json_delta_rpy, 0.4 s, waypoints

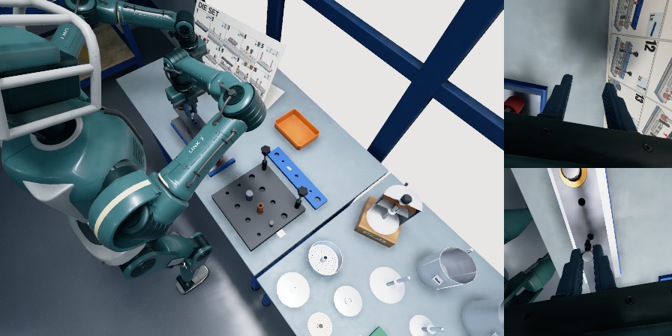R 366 75 1024, 0 1 -100, 99 -13 0, 14. L 520 264 968, 0 0 -100, 99 -11 0, 40. Base. Camera 74 -529 1808, 33 34 -88, 73 -68 1

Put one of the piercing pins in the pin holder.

{"right": {"position": {"x": 4.3, "y": -1.3, "z": -8.0}, "rotation": {"roll": 0.0, "pitch": -0.5, "yaw": 0.0}, "grip": 0.00}, "left": {"position": {"x": -0.7, "y": 0.7, "z": 0.0}, "rotation": {"roll": 0.1, "pitch": 0.0, "yaw": -0.4}}, "base": {"forward": -0.1, "left": -0.1, "turn_left": 0.0}}
